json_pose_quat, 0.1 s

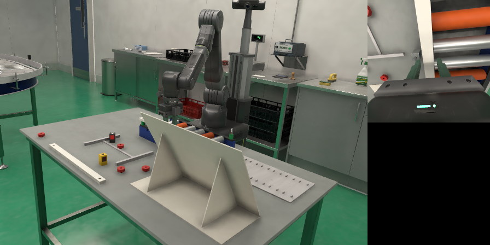R 502 100 98, 0 0 -100, -100 1 0, 42. Base. Camera 1420 1066 569, -69 -66 -31, -71 71 6
{"arm": {"position": [0.502, 0.100, 0.098], "rotation": [0.001, -0.705, 0.709, 0.001], "gripper": 0.042}, "base": [0.000, 0.000, 0.000]}

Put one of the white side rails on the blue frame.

{"arm": {"position": [0.502, 0.100, 0.102], "rotation": [0.002, -0.705, 0.709, -0.001]}}
